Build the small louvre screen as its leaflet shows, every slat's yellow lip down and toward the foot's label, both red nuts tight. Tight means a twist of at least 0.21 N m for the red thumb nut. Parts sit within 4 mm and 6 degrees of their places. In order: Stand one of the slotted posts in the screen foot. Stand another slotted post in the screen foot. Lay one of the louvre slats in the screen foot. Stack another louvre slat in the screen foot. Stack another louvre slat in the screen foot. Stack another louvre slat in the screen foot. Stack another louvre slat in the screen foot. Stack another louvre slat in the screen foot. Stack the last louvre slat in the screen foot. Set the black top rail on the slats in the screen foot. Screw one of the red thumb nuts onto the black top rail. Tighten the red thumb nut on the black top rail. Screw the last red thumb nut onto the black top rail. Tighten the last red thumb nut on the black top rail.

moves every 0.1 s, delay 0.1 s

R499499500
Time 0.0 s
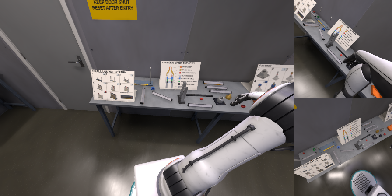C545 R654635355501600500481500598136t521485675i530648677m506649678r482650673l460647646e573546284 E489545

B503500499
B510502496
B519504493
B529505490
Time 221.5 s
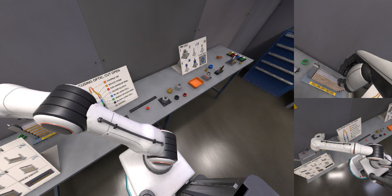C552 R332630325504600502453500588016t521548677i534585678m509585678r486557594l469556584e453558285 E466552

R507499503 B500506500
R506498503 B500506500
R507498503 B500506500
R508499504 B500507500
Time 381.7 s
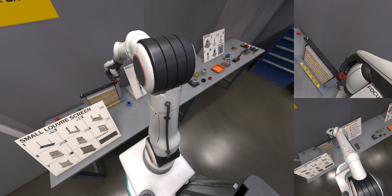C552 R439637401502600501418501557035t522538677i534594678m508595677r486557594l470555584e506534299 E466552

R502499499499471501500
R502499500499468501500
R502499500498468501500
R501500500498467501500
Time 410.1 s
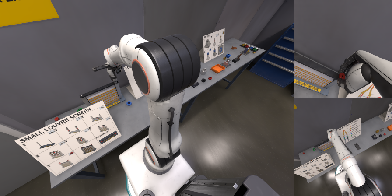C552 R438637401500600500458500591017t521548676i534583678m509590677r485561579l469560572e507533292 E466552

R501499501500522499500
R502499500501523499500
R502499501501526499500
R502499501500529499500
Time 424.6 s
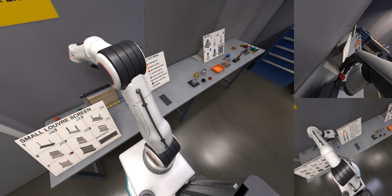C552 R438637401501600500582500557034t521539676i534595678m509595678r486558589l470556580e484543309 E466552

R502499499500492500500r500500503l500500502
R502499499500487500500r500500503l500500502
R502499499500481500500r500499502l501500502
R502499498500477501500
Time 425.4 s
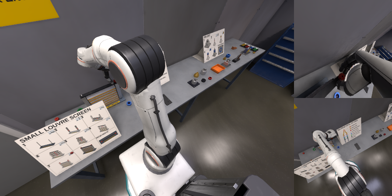C552 R439638401502600499536500593034t521539676i534594678m509595678r486557594l470555585e497535297 E466552

R502498499501467501500
R502499498500467501500
R502499499500471501500
R502498500500477502500
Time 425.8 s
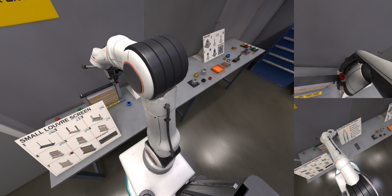C552 R438638401502600500491500600034t521539676i534594678m509595678r486557594l470555585e503533293 E466552

R502498500500480502500
R502498500500481501500
R502499499500482501500
R501499499500483501500
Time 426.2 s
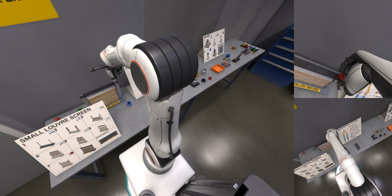C552 R438637401502600500456501590034t521539676i534594678m509595678r486557594l470555585e506533292 E466552

R501499499500482501500
R501499500500482501500
R502499500500482501500
R502499500499481501500
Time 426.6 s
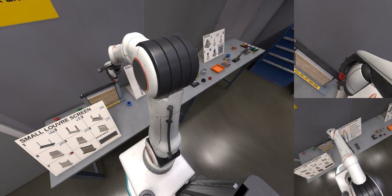C552 R438637401502600501434500575034t521539676i534594678m509595678r486557594l470555585e507533294 E466552

R501499499499479501500
R501499500499476501500
R501499500499474501500
R501499500499470501500
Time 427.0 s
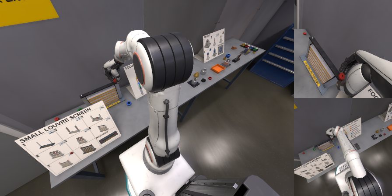C552 R438637401501600502412500548034t521539676i534594678m509595678r486557594l470555585e506535301 E466552

R502500500499468501500
R501500500499467501500
R501499500498467501500
R501499500498467500500
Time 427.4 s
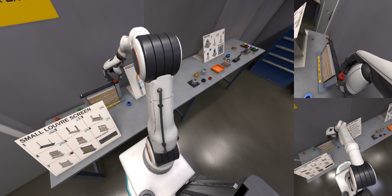C552 R438637401500600503400500501034t521539676i534594678m509595678r486557594l470555585e503540314 E466552

R501500500498468500500
R501500500498470500500
R501500500498473499500
R501499500499477499500
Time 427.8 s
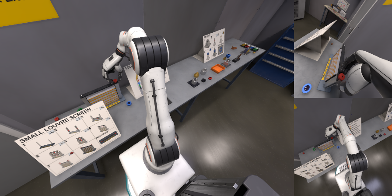C552 R438637401499600502411500455034t521539676i534594678m509595678r486557594l470555585e498547326 E466552

R501500500499483499500
R501500499498488499500
R500499499498493500500
R500499499499497500500
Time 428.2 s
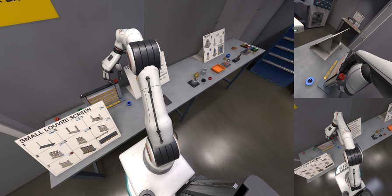C552 R439637401499600501423500436034t521539676i534594678m509595678r486557594l470555585e496551331 E466552

hold
hold
hold
Rt500503500i500495500m500495500
hold
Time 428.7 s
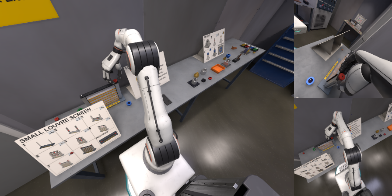C552 R438637401499600500425499434034t521539676i534594678m509594678r486557594l470555585e495552332 E466552

Rt500503500i500495500m500495500
Rt500503500i500495500m499500500
Ri500495500m500501500
Rt500503501i500495500
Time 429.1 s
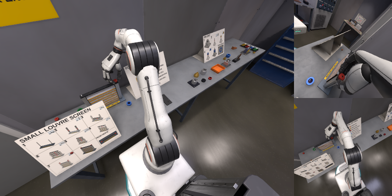C552 R438637401499600500425499434024t521544676i534587678m509591678r486557594l470555585e495552332 E466552

Rt500503500i500495500
Rt500504500i500499500
Rt500501500i500498500m500499500
Rt500506498i499495498m499497499r500500499l500500499
Rt501512496i498492497m499494497r500500496l500500496
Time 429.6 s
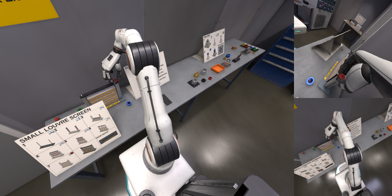C552 R438637401499600500425499434020t521546677i534584679m509591678r486557593l470555585e495552332 E466552

Rt501512496l501500496
Rt501511497m500495498r500500496l501501496
Rr500500496l501501496
Rr500500496
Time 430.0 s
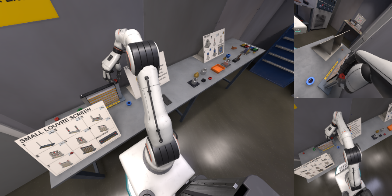C552 R438637401499600500425499434018t522548676i534583678m509590677r486557588l470556579e495552332 E466552

Rr499501496l500501497
Rt501512497i499492498r499501496l500501497
Rt501514496i499491497m500494498r500501496l500501497
Rt501513497i498492498r500501497l500501497
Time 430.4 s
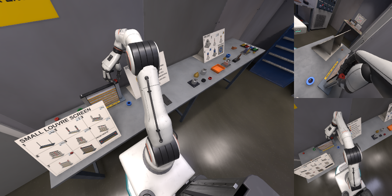C552 R438637401499600500425499434017t522548676i534583678m509590677r486557583l470557576e495552332 E466552

R501499499500501500500t500510497i498493498m500495499r500502498
R501499500500503500500t500511497r499502498l500501498
R501499500500507500500t501510497l500501499
R501499499501513500500t501511497r499502499
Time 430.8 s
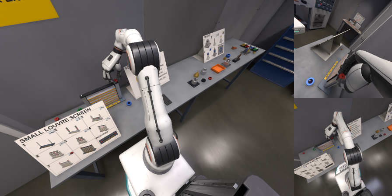C552 R438637401499600500423499437017t521548676i534583678m509590678r486559580l469559573e496552331 E466552

R500499499501518500500t501513496i498492497m500494497r500502499
R500499499501523500500t502515496i498491497m500493497
R500499500501527500500t502516495
R501499500501528501500
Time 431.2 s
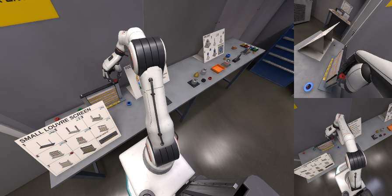C552 R438637401501600500405500469017t521548676i534583678m509590677r486561579l469559572e500545323 E466552

R501499500501529501500m499493498
R501499499502529501500
R501499499502528500500
R501499500502529500500
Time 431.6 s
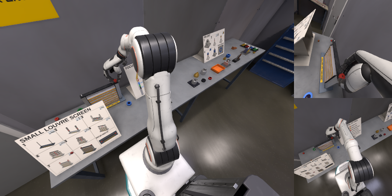C552 R438637401500600500400500507017t521548676i534583678m509590678r486561579l469559572e503540314 E466552

R501499500502529500500
R501499500502529500500
R501499500501527500500
R501499500501525499500
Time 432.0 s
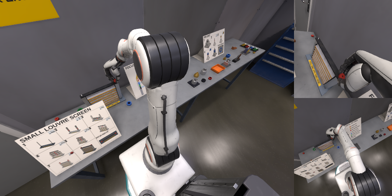C552 R438637401499600499416500554017t522548676i534583678m509590678r486561579l469559572e506534299 E466552

R501499501501523499500
R501499501502520499500
R502499500501518499500
R502500500501517499500t500515495i498490496
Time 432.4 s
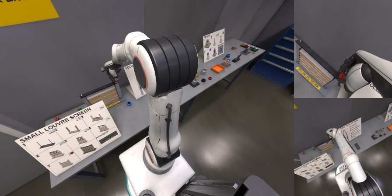C552 R438637401499600500438500578017t522548676i534583678m509590678r486561579l469559572e507533294 E466552

R502500500501517498500
R502500500500517498500
R502500501500517499500
R502500500500517499500
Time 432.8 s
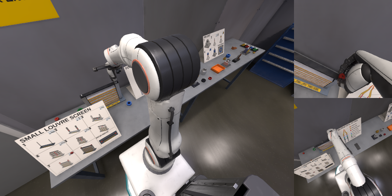C552 R438637401500600500457500590017t521548676i534583678m509590678r486561579l469559572e507533292 E466552

R502500500500520498500
R502499500500522498500
R502499500500523499500
R502500500500527499500
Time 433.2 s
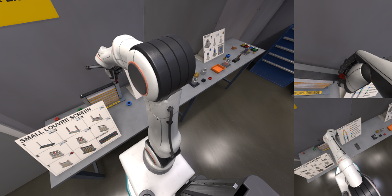C552 R438637401500600500487500599017t521548676i534583678m509590678r486561579l469559572e505533292 E466552

R502500500500529498500
R501500500500529498500
R501500500500529499500
R502499500500529499500
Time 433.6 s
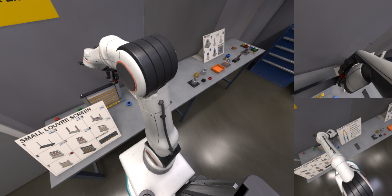C552 R438637401500600500531500595017t521548676i534582678m509590678r486561579l469559572e499535296 E466552

R501500500499529499500
R501500501499528499500
R502500500499525499500
R502500499499521500500
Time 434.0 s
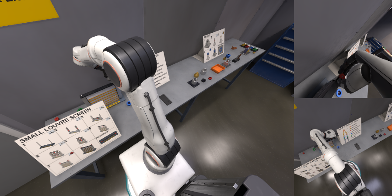C552 R438637401501600500568499573017t521548676i534582678m509590678r486561579l469559572e489539303 E466552

R502500499499516500500
R502500499499510499500
R502500499499505499500
hold
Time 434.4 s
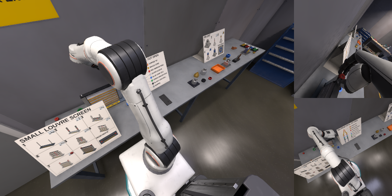C552 R439637401501600500582499557017t521548676i534582678m509590678r486561579l469559572e484543308 E466552

hold
Rt501511497i499494498m500495498
Rt500504499i500498499m500498499
Rt500499500i500501500m500501500
Rt500499500m500501500
Rt500498500i499502500m500502500
Rt500498500i500502500m500502500
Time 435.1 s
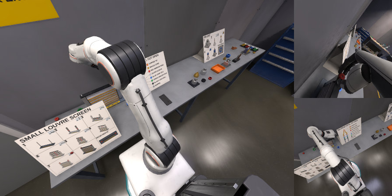C552 R439637401501600499583499556021t521546676i534584678m509591678r486561579l469559572e483543309 E466552

Rt500494500i500507500m500505500r500499502l500499502
Ri500510500m500503500
Ri499509500m500501500r500497508l501498507
Ri500503500m500499500r500498506l501499504
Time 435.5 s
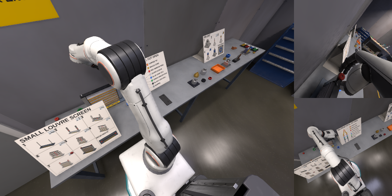C552 R439637401501600499583499557033t521540676i534593678m509595678r486560582l468558574e483543309 E466552

Rl502497505
R501499500500498501500t501499500i500499500r500500503l501498504
R501498500500495501500l501498504
R502498499501490500500r500500503
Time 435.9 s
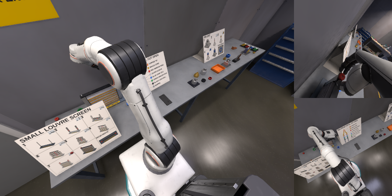C552 R439637401501600499581500558034t521539676i534594678m509594678r486558589l470555581e484543309 E466552

R501499498501485500500r500500503l500500502
R501499498500480500500r500500503l500501502
R501498498500475500500
R502498498500471501500r500499502
